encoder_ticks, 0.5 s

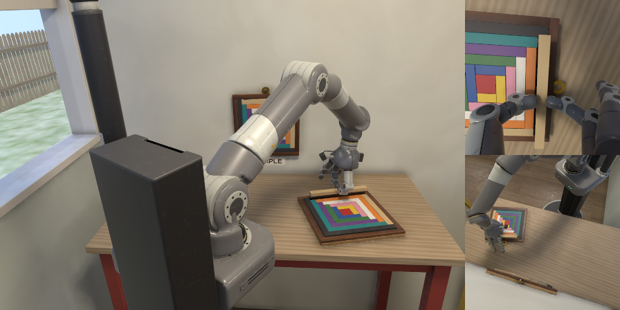R joints 2 56 2 70 -14 70 -71, 720 26 901, -9 11 -99, 67 75 2, 12, tips 0 -20 158, 30 106 171, 0 16 160, -30 105 171. Torso joints 806. Base. Camera -383 -481 1573, 66 63 -40, 67 -74 -6
2069,2688,2075,2842,1889,2840,1243,12,0,-20,158,30,106,171,0,16,160,-30,105,171,806,0,0,2048

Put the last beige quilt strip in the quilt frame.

2067,2696,2075,2848,1897,2815,1257,0,0,-17,157,30,106,171,0,12,158,-30,105,171,806,0,0,2048
